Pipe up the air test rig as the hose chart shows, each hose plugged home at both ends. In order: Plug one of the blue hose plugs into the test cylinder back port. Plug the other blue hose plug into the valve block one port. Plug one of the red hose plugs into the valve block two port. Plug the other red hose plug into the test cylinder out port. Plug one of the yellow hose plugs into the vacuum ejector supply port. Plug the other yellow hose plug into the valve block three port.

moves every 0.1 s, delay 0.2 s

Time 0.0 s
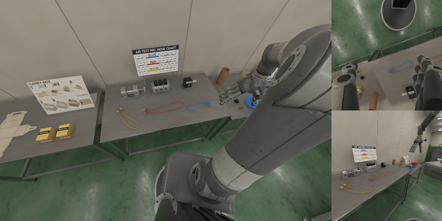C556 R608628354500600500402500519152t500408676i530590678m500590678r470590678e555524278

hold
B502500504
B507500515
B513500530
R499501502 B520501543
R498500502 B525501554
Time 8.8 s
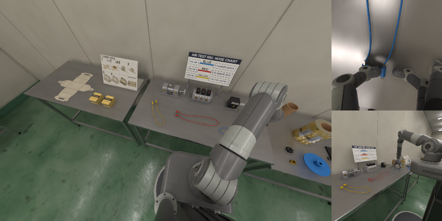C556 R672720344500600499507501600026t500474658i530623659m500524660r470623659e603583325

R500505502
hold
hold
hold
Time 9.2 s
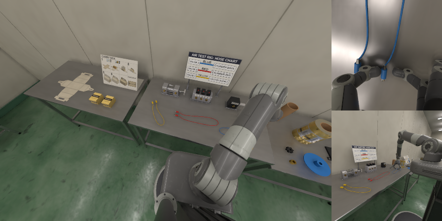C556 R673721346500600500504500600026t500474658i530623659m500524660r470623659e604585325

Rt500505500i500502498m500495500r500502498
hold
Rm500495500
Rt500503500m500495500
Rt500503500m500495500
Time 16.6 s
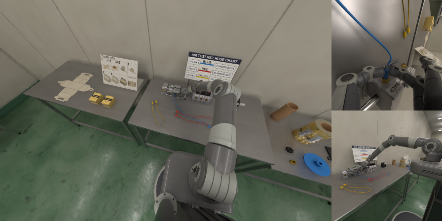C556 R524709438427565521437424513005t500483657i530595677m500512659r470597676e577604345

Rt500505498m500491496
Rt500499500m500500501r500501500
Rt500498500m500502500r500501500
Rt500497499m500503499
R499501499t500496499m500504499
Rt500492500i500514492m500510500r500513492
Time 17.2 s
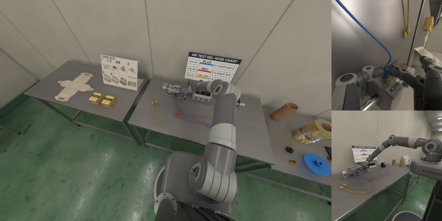C556 R524709438427565521437424513010t500481658i530595677m500514660r470597676e577604345

Ri500517491m500508501r500520487
Rt500496501i500517490r500520487
Rt500499501i500515489r500515489
R501499500i500511492r500510493
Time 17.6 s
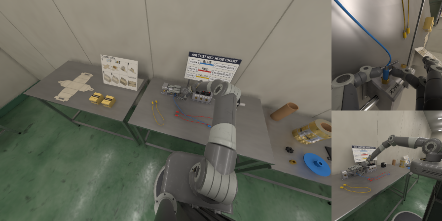C556 R523709438427565521437424513025t500474657i530609669m500522660r470611667e577604345

R503496498i500510491r500506495
R506493494i500506495r500504497
R504485486499503497500i500504497
R502480478498506494500
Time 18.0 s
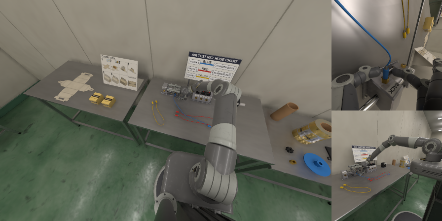C556 R524708437427565521437424513026t500474658i530621660m500523660r470623658e578602344

R509483471496510489500
R519491466493515484500
R526496465491519482500
R528500466489521482500
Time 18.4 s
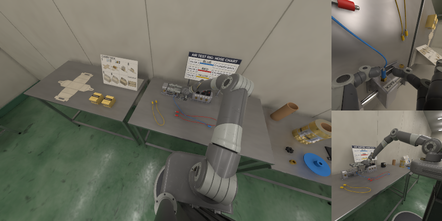C556 R528702426439574527430433525026t500474658i530625657m500523660r470625657e577578337

R527501470488522483500
R525501473487523485500
R526501474487524487500
R528501473486526488500
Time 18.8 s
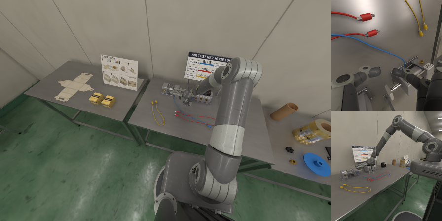C556 R541702412469591529430458558026t500474658i530625657m500523660r470625657e559560332

R529501472486528490500e440497498
R529502472486529492500e450503500
R530503471487529495500e464507501
R532503470489529497500
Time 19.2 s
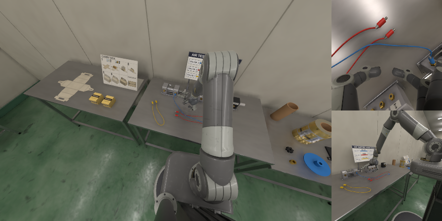C556 R554703399492598517457481588026t500474658i530625657m500523660r470625657e537557330

R533503468491529498500
R534503467493529499500
R535504465495527500500
R537504464497525500500
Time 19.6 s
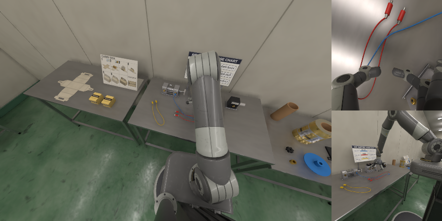C556 R569704384500600504500496600026t500474658i530625657m500523660r470625657e532558331

R537503464498521500500
R535502466499517500500e517497500
R530502470500511500500e517497499
R524502476500505500500
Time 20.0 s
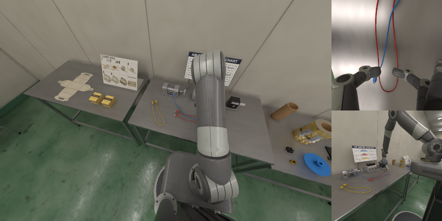C556 R585705368500600500536500593026t500474658i530625657m500523660r470625657e540557331

R518501483499502500500
R510501489
R505501495
R502500498
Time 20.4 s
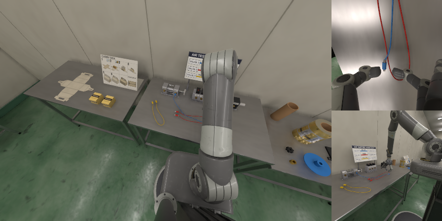C556 R594706359500600500544500590026t500474658i530625657m500523660r470625657e546556330

hold
R500500500
hold
hold
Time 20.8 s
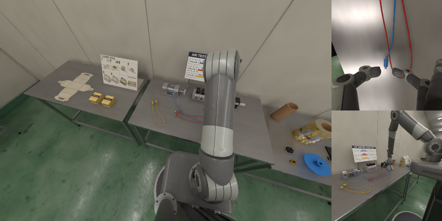C556 R595706358500600500543500590026t500474658i530625657m500523660r470625657e546556330

R499505499
R498512497500499500500
R498518497
R500521497501499500500
R499520498
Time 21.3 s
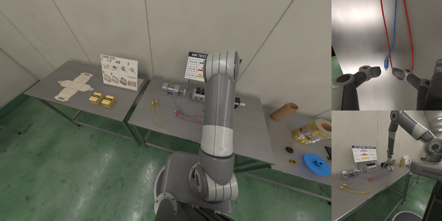C556 R595710357500600499543501591026t500474658i530625657m500523660r470625657e548559332

R500516499
R500511500
R500507500
R499503497500501500500
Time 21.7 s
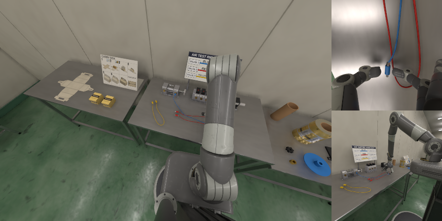C556 R595718356500600500542500591026t500474658i530625657m500523660r470625657e552563335

R497500495500502500500
R496499494500504500500
R497500494500505500500
R498501494500505500500
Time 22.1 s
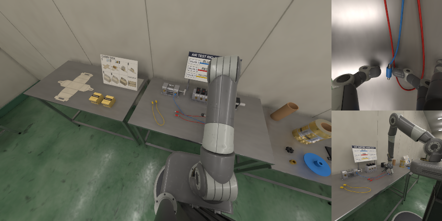C556 R594719355500600500544500590026t500474658i530625657m500523660r470625657e552563334

R498501495500504500500
R499503497500502500500
R499505499
R500504500
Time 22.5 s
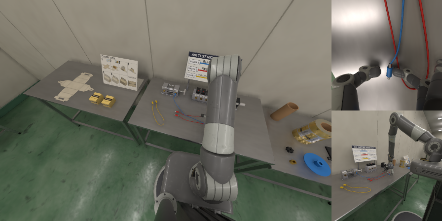C556 R593720353500600500550500587026t500474658i530625657m500523660r470625657e553562334

hold
hold
R499501501t500503500m500497500
R498501501t500505500m500495500
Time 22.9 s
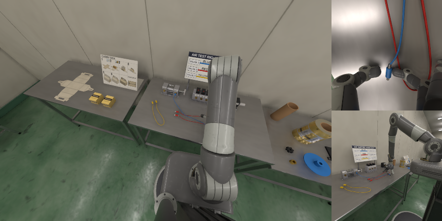C556 R593721353500600500550500586026t500474658i530625657m500523660r470625657e553563335

R498501501
Rt500504500m500495500
Rt500503500m500495500
Rt500503500
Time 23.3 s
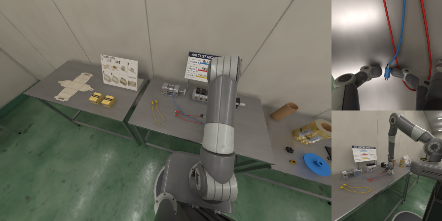C556 R592721353500600500550500586018t500478658i530625657m500519660r470625657e553563335

Rt500503500m500496500
Rt500504500m500499500
Rt500503498m500494497
Rt500510494i500496503m500482490r500496503
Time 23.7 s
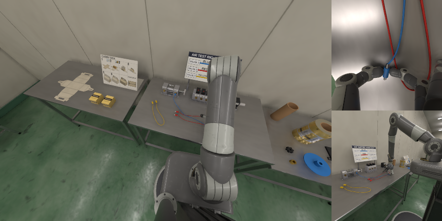C556 R592721353500600500550500586012t500481658i530625657m500516660r470625657e553563335

R500498500t500516489i500493506m500472481r500493506
R500492500t500518489i500493506m500470480r500492507
R500484500500498500500t500518489i500492506r500492506e490489494
R499478502501495499500i500492506r500492506e489485490
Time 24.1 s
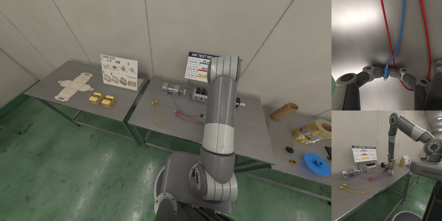C556 R592720353500600500550500586007t500483656i530620661m500513658r470620661e552562334

R495479510502488499500i500492506r500492506e491484488
R491483520503480499500i500492505r500492505e495487490
R487490530505473498500i500492505r500493504e501491493
R485496534506469499500r500497502
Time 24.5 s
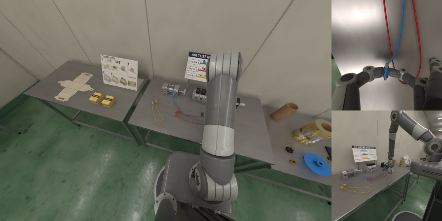C556 R591711356501600503538497593006t500483657i530611668m500513659r470611668e548555329

R485498534506466500500i500494504r500495503
R486498534507465500500
R487498533508465502500i500496502r500497501
R487498533507464503500i500500499r500498501
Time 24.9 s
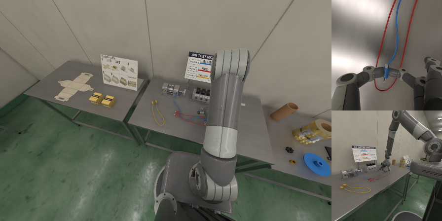C556 R584709371499599511489488599006t500483657i530603673m500513659r470604672e555554328

R487498533507464504500e527509501
R486499534506464505500i500498501r500496502e526513504
R486498536505465505500i500495502r500497501e525518507
R486499538505467506500e520522510
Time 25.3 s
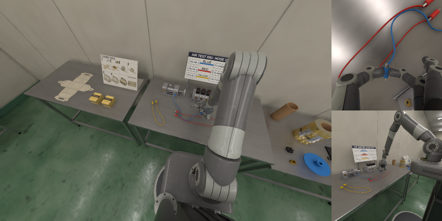C556 R578709386486597517439478576006t500483657i530601673m500513659r470601674e566558328

R486499539504471506500r500498501
R488500539502476505500i500498501r500497501
R495503535501485503500
R502506529501493502500
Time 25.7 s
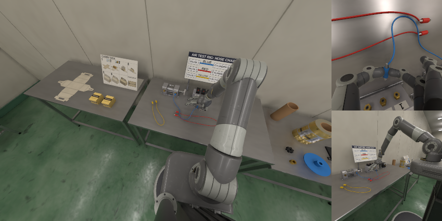C556 R571708403471595512413469537006t500483657i530596676m500513659r470598675e572569334

R504505520
R503503512
R501501505501500500500
hold
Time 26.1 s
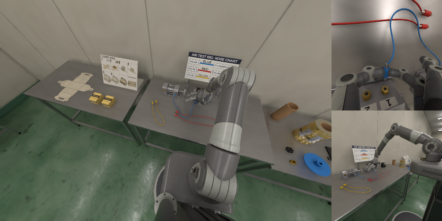C556 R571710414467594509410466527006t500483657i530595676m500513659r470595676e573578339

hold
R500500500
Ri500508496r500508496
Ri500519489r500519489
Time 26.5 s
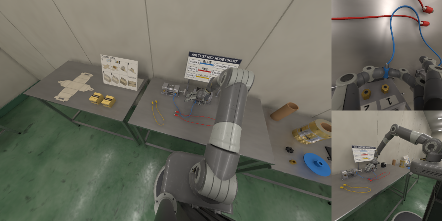C556 R572710415467594510410466527006t500483657i530595676m500513659r470595676e573578339

Rr500518489
Ri500518488r500518488
Ri500515488r500514489
Ri500512490r500511492
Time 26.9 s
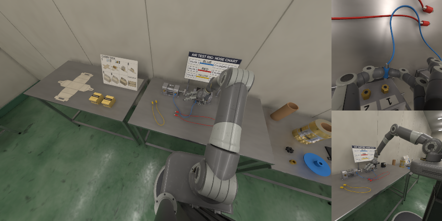C556 R572710415467594510410466527006t500483657i530614666m500513659r470614665e574578339

Ri500508493r500508494
hold
hold
hold
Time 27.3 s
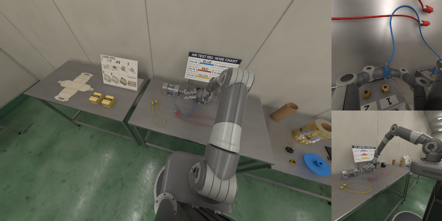C556 R572710415467594510410466527006t500483657i530626655m500513659r470626656e574578339

R501500502
R501499505
R501499507499499500500
R502499507
R502500508
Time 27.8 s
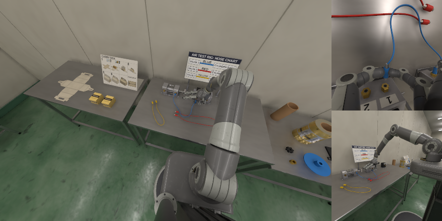C556 R572710417467594509410466527006t500483657i530626655m500513659r470626656e573580340

R502500508500500501500
R502500507
R502500506
R502499506
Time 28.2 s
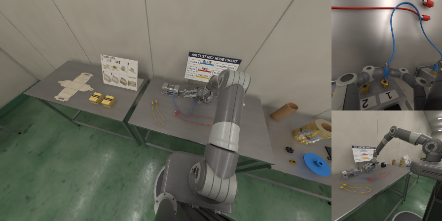C556 R573710420466594508410465526006t500483657i530626655m500513659r470626656e574583341

R502499505
R502499506
R503499507
R503498508
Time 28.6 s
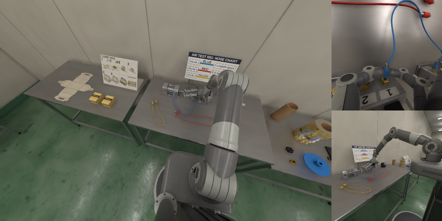C556 R573710423466594508410465527006t500483657i530626655m500513659r470626656e574585342

R503498509
R504498511
R504498512
hold
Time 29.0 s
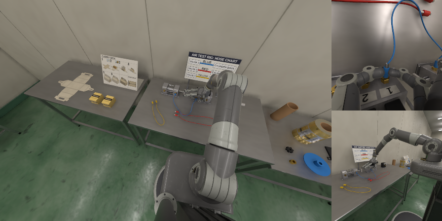C556 R574710424466594508410465527006t500483657i530626655m500513659r470626656e574587343

R502498508
hold
hold
R501499503
R500499498
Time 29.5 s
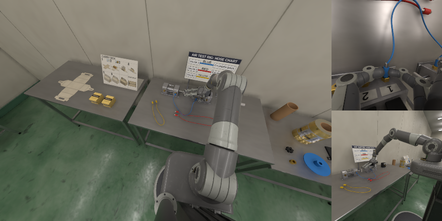C556 R574710425466594508410465527006t500483657i530626655m500512658r470626655e574588343

R499500498
hold
hold
hold
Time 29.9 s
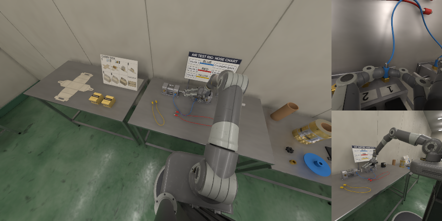C556 R574710424467594509410465526006t500483657i530626655m500512659r470626655e574586342

Rt500509495m500485492
Rt500500501m500499500
Rt500498500m500501500
Rt500497499m500502499
Rt500497499m500503499
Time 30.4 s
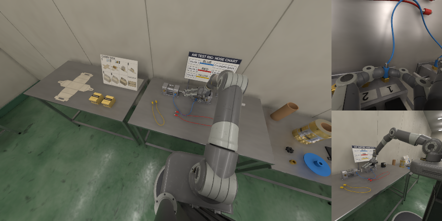C556 R574710424466594509410465526008t500482658i530626655m500513659r470626655e574586342

R500500499t500492501m500508500
Rt500492501i500499501m500509501r500499501
Rt500496500
Rt500499500m500503501
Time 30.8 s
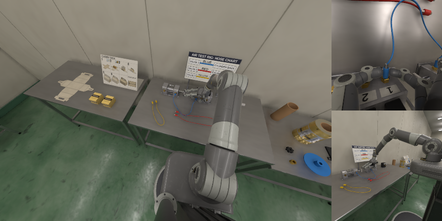C556 R574710424466594509410465526019t500477657i530626655m500519659r470626656e574586342

Ri500499501r500499501
R501497499
R502493497
R500487492500497499500
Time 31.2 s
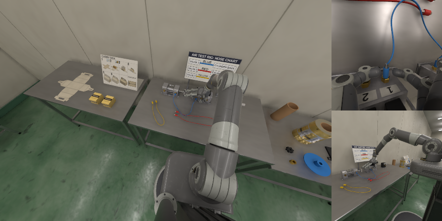C556 R574709423466594509410465526026t500474658i530625656m500524660r470625657e574586341

R497481486500493498500
R489482482499485497500
R479488481499476495500e481484498
R471496482499470493500
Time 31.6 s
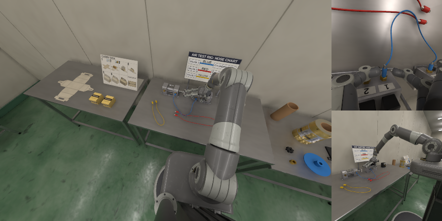C556 R572702418468595505406468515026t500474658i530625657m500523660r470625657e572578339

R468500485500467492500
R469502487501465493500
R470503487502465493500
R470503487503466493500
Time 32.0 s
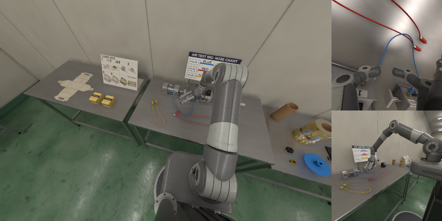C556 R560702410480598493408479467026t500474658i530625657m500523660r470625657e562573339

R470503487504466494500
R469503487505466495500
R469504486506467495500e477486494
R466503484506469496500e481486493
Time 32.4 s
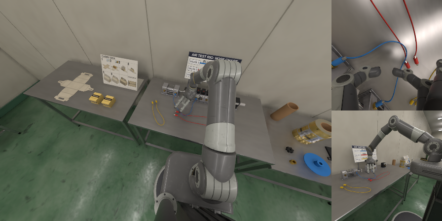C556 R547703405493599493437490423026t500474658i530625657m500523660r470625657e554567337

R465504483505473497500e490489494
R468504485504480498500
R472503488502489499500
R478502490500496500500
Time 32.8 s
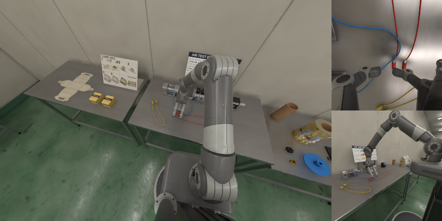C556 R532706398500600499473499404026t500474658i530625657m500523660r470625657e547562335

R486502493
R494501497500500500500
R497500499
R499500499
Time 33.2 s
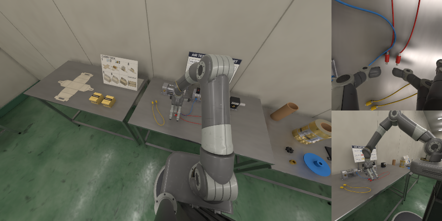C556 R525706395500600500477500403026t500474658i530625657m500523660r470625657e543562334

hold
hold
hold
hold
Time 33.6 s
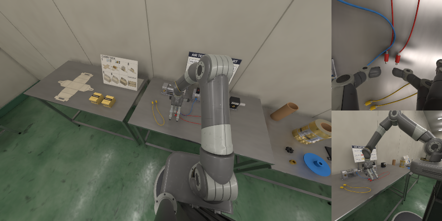C556 R525706395500600500477500403026t500474658i530625657m500523660r470625657e543561334

R498503501
R495507501
R493511501
R491513502
R492514502500501501500
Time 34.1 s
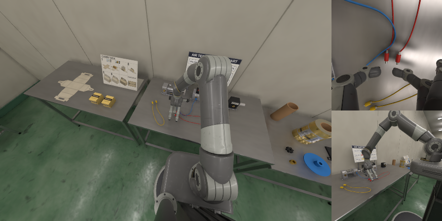C556 R523709395500600500477500403026t500474658i530625657m500523660r470625657e542564335

R494516501
R498517500
R502516499
R508513499
